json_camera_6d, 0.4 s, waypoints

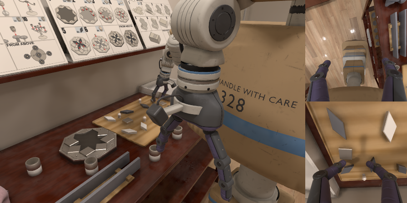R 35 -22 1186, -20 82 54, -69 27 -67, 50, tips 0 -34 146, 0 33 147. L 64 113 354, -1 92 40, -64 -31 70, 126, tips 0 75 146, 0 -74 147. Base. Camera 1276, 1 -92 -40
{"right": {"position": [0.035, -0.022, 1.186], "rotation": [0.693, 0.510, -0.510, -0.692, 0.272, -0.669], "gripper": 0.050, "thumb": [0.000, -0.034, 0.146], "index": [0.000, 0.033, 0.147]}, "left": {"position": [0.064, 0.113, 0.354], "rotation": [-0.766, 0.250, -0.592, -0.643, -0.312, 0.700], "gripper": 0.126, "thumb": [0.000, 0.075, 0.146], "index": [0.000, -0.074, 0.147]}, "base": [0.000, 0.000, 0.000]}

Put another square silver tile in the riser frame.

{"right": {"position": [0.057, -0.009, 1.219], "rotation": [0.683, 0.518, -0.515, -0.703, 0.276, -0.655], "gripper": 0.050, "thumb": [0.000, -0.033, 0.146], "index": [0.000, 0.033, 0.147]}, "left": {"position": [0.063, 0.113, 0.354], "rotation": [-0.766, 0.249, -0.592, -0.643, -0.313, 0.699], "gripper": 0.126, "thumb": [0.000, 0.075, 0.146], "index": [0.000, -0.074, 0.147]}, "base": [0.000, 0.000, 0.000]}
